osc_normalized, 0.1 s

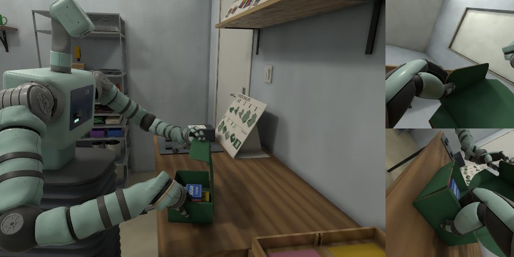R 476 -220 835, 33 21 -92, 10 96 25, 4, tips 10 31 104, 14 47 104, 2 49 104. L 520 -29 981, 41 -87 -27, 9 33 -94, 0, tips 15 -48 99, 17 -61 105, 4 -57 105. Camera 490 -896 1276, 0 96 -27, 100 1 2

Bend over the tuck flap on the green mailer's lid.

[0.000, 0.000, 0.000, 0.000, 0.000, 0.000, 1.00, 0.000, 0.000, 0.000, 0.000, 0.000, 0.000, 0.000, 0.000, 0.000, 0.002, 0.001, -0.005, 0.007, -0.003, 0.007, 1.00, -0.005, -0.006, 0.002, 0.003, -0.007, 0.004, 0.000, 0.000, 0.000]
